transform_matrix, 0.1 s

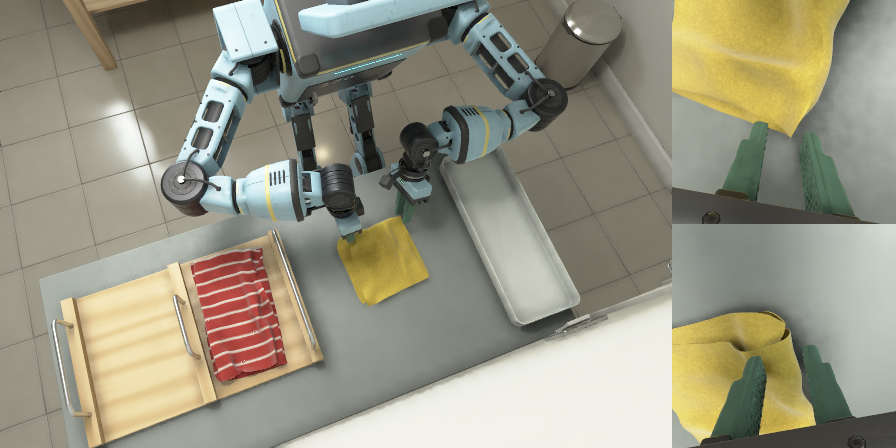R 464 -153 49, 17 11 -98, -99 2 -17, 30. L 466 -5 38, 42 -20 -88, -91 -9 -41, 26. Base. Camera 827 -370 1205, -32 16 -94, 35 93 4
right matrix: -0.006 -0.985 0.171 0.464 -0.994 0.024 0.107 -0.153 -0.109 -0.169 -0.979 0.049; gripper: 0.030
left matrix: -0.003 -0.908 0.420 0.466 -0.975 -0.092 -0.205 -0.005 0.224 -0.410 -0.884 0.038; gripper: 0.026
base: 0.000 0.000 0.000

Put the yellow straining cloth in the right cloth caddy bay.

right matrix: -0.002 -0.993 0.119 0.468 -0.996 0.013 0.091 -0.153 -0.092 -0.118 -0.989 0.036
left matrix: -0.002 -0.908 0.420 0.470 -0.974 -0.094 -0.207 -0.007 0.227 -0.409 -0.884 0.030
